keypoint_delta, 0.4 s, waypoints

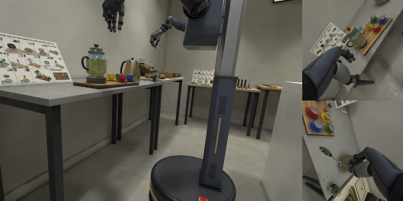R 20 -193 1474, -3 93 36, -99 3 -16, 0, tips 14 42 125, 24 53 125, 6 54 125, -10 43 56, -22 42 51. L -165 -165 776, 0 100 0, 64 0 -77, 46, tips 15 -16 124, 24 -77 125, 6 -78 126, -10 -40 66, -22 -39 60. Base. Camera 931, 1 19 98, 100 -7 0

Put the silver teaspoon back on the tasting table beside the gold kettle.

R516476473515511461516513459t502515495i497493496m500493497r500500500l500500500 L500500500497500503503500496t501500500i500500500r500500500l501500500
